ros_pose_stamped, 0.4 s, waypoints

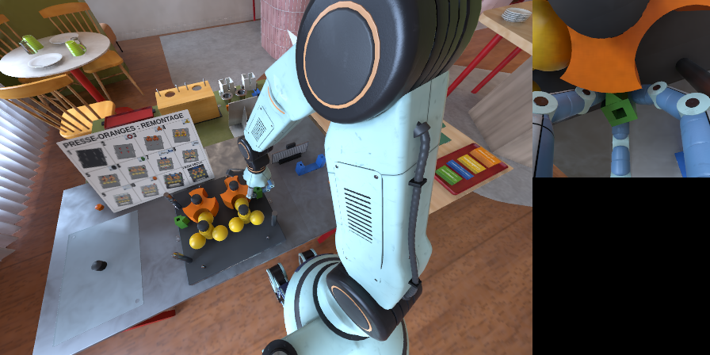R 353 87 881, 0 1 -100, 62 -79 -1, 28, tips 0 -24 145, 17 9 144, -19 10 145. Base. Camera 38 183 1489, 49 -21 -85, -38 -92 0
pose: {position: {x: 0.3526, y: 0.0870, z: 0.8815}, orientation: {x: -0.945, y: -0.326, z: -0.001, w: 0.006}}
gripper: {position: 0.0280}
thumb: {thumb_x: 0.0000, thumb_y: -0.0243, thumb_z: 0.1451}
index: {index_x: 0.0174, index_y: 0.0095, index_z: 0.1444}
middle: {middle_x: -0.0193, middle_y: 0.0105, middle_z: 0.1449}
base: {forward: 0.0000, left: 0.0000, turn_left: 0.000}

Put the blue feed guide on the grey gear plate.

pose: {position: {x: 0.3510, y: 0.0859, z: 0.9186}, orientation: {x: -0.945, y: -0.326, z: -0.001, w: 0.006}}
thumb: {thumb_x: 0.0000, thumb_y: -0.0239, thumb_z: 0.1451}
index: {index_x: 0.0176, index_y: 0.0095, index_z: 0.1444}
middle: {middle_x: -0.0195, middle_y: 0.0103, middle_z: 0.1449}
base: {forward: 0.0001, left: 0.0002, turn_left: 0.000}
